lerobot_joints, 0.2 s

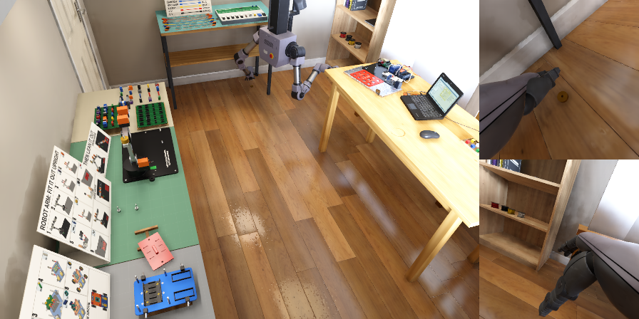R joints -8 14 136 10 -64 29, 473 -277 457, 43 27 -86, 90 -22 38, 96, tips 15 -12 123, 26 105 124, 5 106 125, -16 106 122, -40 102 103. L joints -39 28 76 -10 -25 93, 129 528 57, 0 -20 -98, -46 -87 18, 30, tips 56 -104 74, 30 -143 97, 5 -154 102, -20 -144 98, -44 -122 86. Torso joints 6. Base. Camera -1720 -2078 1947, 40 61 -69, 84 -54 0
{"right_j1.pos": -8.0, "right_j2.pos": 14.2, "right_j3.pos": 135.9, "right_j4.pos": 10.2, "right_j5.pos": -64.0, "right_j6.pos": 29.0, "right_grip.pos": 100, "right_thumb_x.pos": 15.0, "right_thumb_y.pos": -12.0, "right_thumb_z.pos": 123.1, "right_index_x.pos": 25.9, "right_index_y.pos": 105.4, "right_index_z.pos": 124.4, "right_middle_x.pos": 5.0, "right_middle_y.pos": 106.2, "right_middle_z.pos": 125.3, "right_ring_x.pos": -16.1, "right_ring_y.pos": 106.2, "right_ring_z.pos": 121.7, "right_little_x.pos": -39.7, "right_little_y.pos": 102.0, "right_little_z.pos": 103.2, "left_j1.pos": -38.9, "left_j2.pos": 28.1, "left_j3.pos": 75.8, "left_j4.pos": -9.9, "left_j5.pos": -25.3, "left_j6.pos": 93.3, "left_grip.pos": 31, "left_thumb_x.pos": 55.7, "left_thumb_y.pos": -103.7, "left_thumb_z.pos": 74.3, "left_index_x.pos": 30.3, "left_index_y.pos": -142.9, "left_index_z.pos": 97.4, "left_middle_x.pos": 5.0, "left_middle_y.pos": -153.5, "left_middle_z.pos": 102.1, "left_ring_x.pos": -20.1, "left_ring_y.pos": -144.5, "left_ring_z.pos": 97.5, "left_little_x.pos": -44.2, "left_little_y.pos": -121.7, "left_little_z.pos": 85.6, "t1.pos": 5.6, "forward.pos": 0.0, "left.pos": 0.0, "turn_left.pos": 0.0}

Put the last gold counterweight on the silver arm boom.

{"right_j1.pos": -8.0, "right_j2.pos": 14.3, "right_j3.pos": 135.9, "right_j4.pos": 10.2, "right_j5.pos": -64.0, "right_j6.pos": 29.0, "right_grip.pos": 100, "right_thumb_x.pos": 15.0, "right_thumb_y.pos": -11.9, "right_thumb_z.pos": 123.1, "right_index_x.pos": 25.9, "right_index_y.pos": 105.4, "right_index_z.pos": 124.4, "right_middle_x.pos": 5.0, "right_middle_y.pos": 106.2, "right_middle_z.pos": 125.3, "right_ring_x.pos": -16.1, "right_ring_y.pos": 106.2, "right_ring_z.pos": 121.8, "right_little_x.pos": -39.7, "right_little_y.pos": 102.0, "right_little_z.pos": 103.2, "left_j1.pos": -38.9, "left_j2.pos": 28.0, "left_j3.pos": 75.8, "left_j4.pos": -9.9, "left_j5.pos": -25.2, "left_j6.pos": 93.2, "left_grip.pos": 32, "left_thumb_x.pos": 75.4, "left_thumb_y.pos": -73.6, "left_thumb_z.pos": 93.4, "left_index_x.pos": 28.8, "left_index_y.pos": -127.9, "left_index_z.pos": 111.5, "left_middle_x.pos": 5.0, "left_middle_y.pos": -110.9, "left_middle_z.pos": 121.2, "left_ring_x.pos": -17.6, "left_ring_y.pos": -121.0, "left_ring_z.pos": 112.5, "left_little_x.pos": -42.2, "left_little_y.pos": -112.2, "left_little_z.pos": 93.1, "t1.pos": 5.6, "forward.pos": 0.0, "left.pos": 0.0, "turn_left.pos": 0.0}
